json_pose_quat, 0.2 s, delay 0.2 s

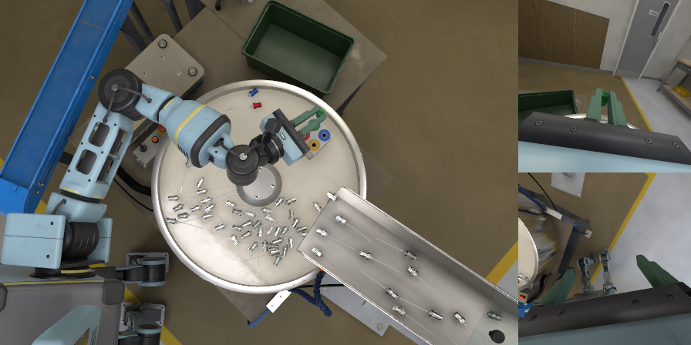R 395 -176 283, 0 0 -100, 0 -100 0, 110. L 619 546 192, 76 62 -19, 63 -78 0, 12. Base. Camera 498 290 1042, 0 14 -99, 100 5 0
{"right": {"position": [0.395, -0.176, 0.283], "rotation": [0.000, -1.000, 0.000, 0.000], "gripper": 0.110}, "left": {"position": [0.619, 0.546, 0.192], "rotation": [0.213, -0.729, -0.257, -0.598], "gripper": 0.012}, "base": [0.000, 0.000, 0.000]}

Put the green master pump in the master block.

{"left": {"position": [0.619, 0.545, 0.152], "gripper": 0.000}}
